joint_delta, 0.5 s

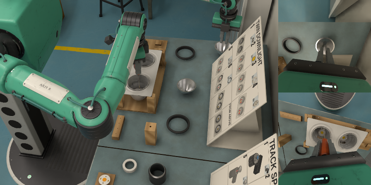R joints 84 23 -79 111 -92 100 64, 489 -28 945, 0 -1 -100, -39 92 0, 25. L joints 84 20 -79 42 -100 91 -79, 806 251 881, 0 0 -100, 98 -17 0, 9. Torso joints 569. Base. Camera 738 -957 1868, -18 65 -74, 98 19 -6

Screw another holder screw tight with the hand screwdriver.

R490504506504495497813475 L500499500499500500500501 B500500500
